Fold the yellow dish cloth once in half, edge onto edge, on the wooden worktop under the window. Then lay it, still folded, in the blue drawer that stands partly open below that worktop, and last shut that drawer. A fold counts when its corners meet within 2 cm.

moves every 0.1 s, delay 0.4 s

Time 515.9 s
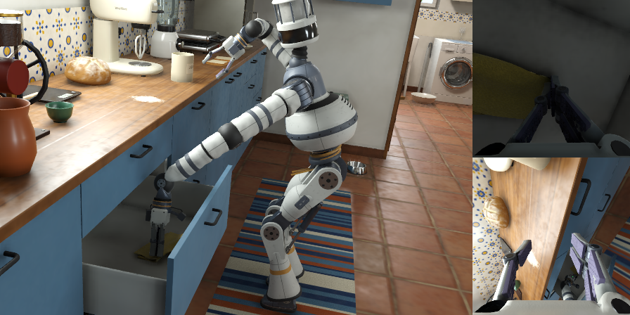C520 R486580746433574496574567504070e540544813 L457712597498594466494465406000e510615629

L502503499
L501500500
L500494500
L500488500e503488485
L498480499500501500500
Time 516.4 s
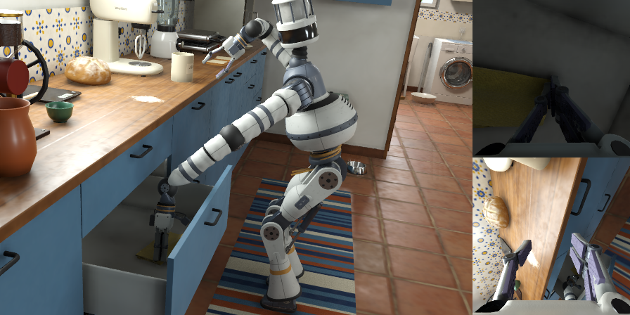C520 R486580745433574496574567504070e540544813 L460715596498594466494466406000e511617629

L493475497499503500500
L483473494497507500500
L473473491496511501500
L468473489496513501500
L469474489495513501500
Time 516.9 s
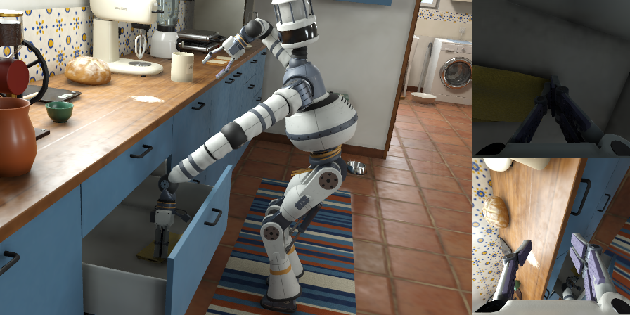C520 R486580745433574496574567504070e540544813 L459708596497594465493465407000e512609622

L481484493496508501500
hold
hold
hold
L507489511502504499510
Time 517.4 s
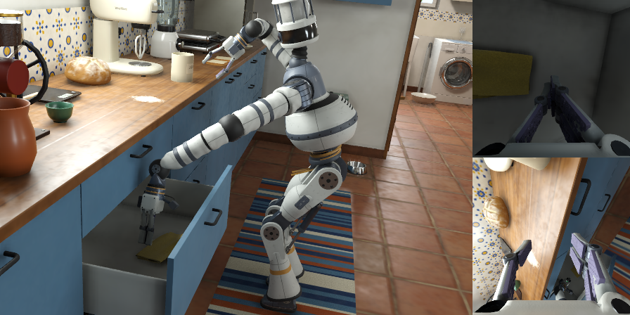C520 R486580745433574496574567504070e540544813 L447695591489591461476459412000e508606625

L515477523504508498513
L520470530505509497500
L521470532505509497519e521476472
L521469533506509496500e523482476
L522469532506509496507
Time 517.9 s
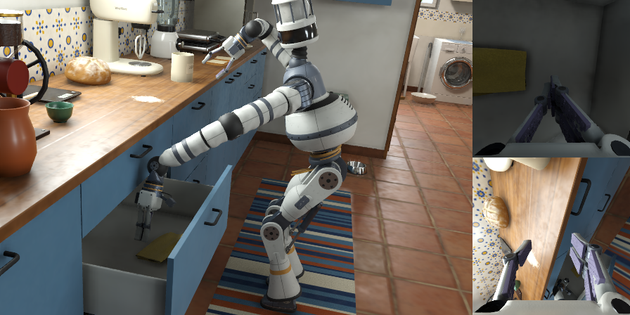C520 R486580745433574496574567504070e540544813 L446692592487591461472459413000e509603622

L523468531506511496500
L524469528506513495500
L524470522505514495500
L523473515504515495500
L522476509504516495500
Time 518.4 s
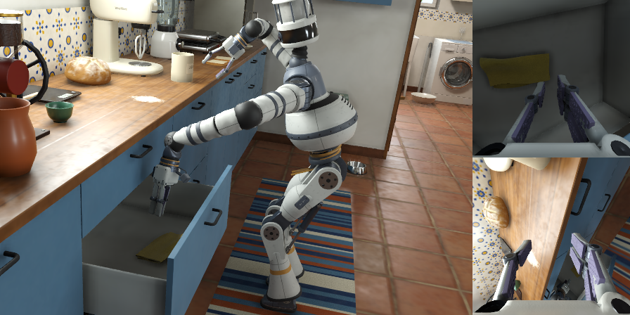C520 R486580745433574496574567504070e540544813 L457673611484595472454468417026e524588605

L522478504503516495500
L522478503503516496500
L521478503503516496500
L521479502503517496500
L521479502503516496500
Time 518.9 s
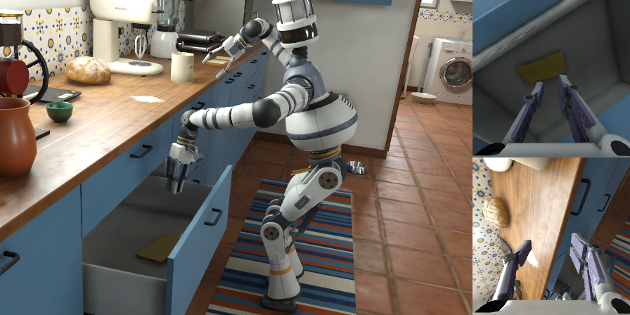C520 R486580746433574496574567504070e540544813 L469658620485598484430478432026e537585598

L515485502502511497500
L506494501501505498500
hold
hold
L518500495500507499500
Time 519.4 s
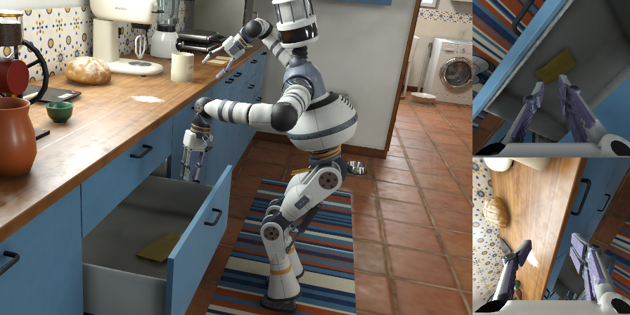C520 R486580745433574496574567504070e540544813 L480648622486599493413484452026e547585595

L536501490500515498500
L543501488500518499500
L543501488500518499500
L540503489501517498500
L538506490501517499500
